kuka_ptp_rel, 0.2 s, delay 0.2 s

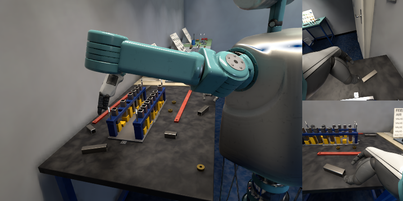R joints 56 66 -73 120 -108 27 -133, 426 -142 55, -19 62 -76, 96 28 0, 28, tips 15 17 124, 15 76 125, 6 43 74. L joints 138 63 -132 110 -95 109 13, 428 468 206, 38 26 -89, 80 -57 17, 28, tips 15 -17 124, 15 -76 125, 6 -44 74. Torso joints 300. Base. Camera -242 666 502, 78 -49 -39, -56 -82 -8

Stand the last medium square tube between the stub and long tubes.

R: PTP_REL {A1 -1.38, A2 -0.78, A3 0.50, A4 0.76, A5 -4.94, A6 -0.13, A7 4.08}
R: GRIP(26.5)
R: SET_thumb({thumb_x -0.1, thumb_y 1.6, thumb_z 0.0})
R: SET_index({index_x 0.0, index_y -2.1, index_z 0.0})
L: GRIP(27.7)
